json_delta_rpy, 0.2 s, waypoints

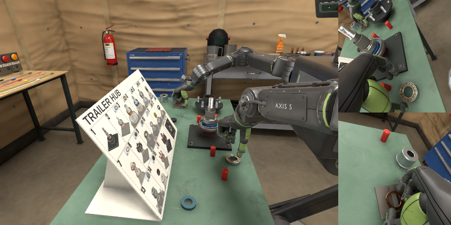R 543 -339 5, 9 13 -99, 80 -60 -1, 20, tips 17 22 107, 17 70 108, 6 44 74, -10 40 66, -21 39 60. L 313 103 64, 0 0 -100, -28 96 0, 53, tips 15 -13 125, 24 -81 125, 6 -81 126, -10 -40 66, -21 -39 60. Base. Camera 428 629 423, 16 -89 -43, -99 -17 -2

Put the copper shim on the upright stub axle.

{"right": {"position": {"x": 0.0, "y": 0.0, "z": -0.3}, "grip": 0.20, "thumb": {"thumb_x": -0.1, "thumb_y": 0.8, "thumb_z": -1.0}, "index": {"index_x": 0.0, "index_y": -2.4, "index_z": -1.5}, "middle": {"middle_x": 0.0, "middle_y": 0.0, "middle_z": -2.0}, "ring": {"ring_x": 0.0, "ring_y": 0.0, "ring_z": -2.0}, "little": {"little_x": 0.0, "little_y": 0.0, "little_z": -2.0}}, "left": {"position": {"x": 0.0, "y": 0.0, "z": 0.1}, "thumb": {"thumb_x": 0.1, "thumb_y": 0.3, "thumb_z": 0.0}, "index": {"index_x": 0.0, "index_y": 0.2, "index_z": 0.0}, "middle": {"middle_x": 0.0, "middle_y": -0.3, "middle_z": -0.1}, "ring": {"ring_x": 0.0, "ring_y": 0.0, "ring_z": 0.1}, "little": {"little_x": 0.8, "little_y": 0.0, "little_z": -0.8}}, "base": {"forward": 0.0, "left": -0.1, "turn_left": 0.0}}
